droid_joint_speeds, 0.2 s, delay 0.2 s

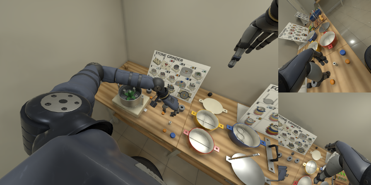R joints 105 15 -72 91 -111 101 -110, 550 3 517, 0 0 -100, 100 0 0, 96, tips 15 -12 123, 21 106 124, 4 106 125, -13 107 122, -28 104 102. L joints 56 49 -80 107 77 -46 -23, 457 104 127, 1 0 -100, -26 96 0, 26, tips 15 -27 125, 24 -67 126, 6 -68 125, -10 -40 66, -21 -39 60. Torso joints 805. Base. Head 40 52. Camera 108 49 710, 48 40 -78, 64 -77 0

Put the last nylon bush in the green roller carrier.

[0.00, 0.00, 0.00, 0.00, 0.00, 0.00, 0.00, 0.00, 0.000, 0.000, 0.000, 0.000, 0.000, 0.000, 0.000, 0.000, 0.000, 0.000, 0.000, 0.000, 0.000, 0.000, 0.000, -0.17, -0.22, -0.07, -0.24, -0.25, 0.14, 0.07, 0.73, 0.000, 0.000, 0.000, 0.000, 0.000, 0.000, 0.000, 0.000, 0.000, 0.000, 0.000, 0.000, 0.000, 0.000, 0.000, 0.000, 0.000, 0.000, 0.00, 0.00, 0.00]
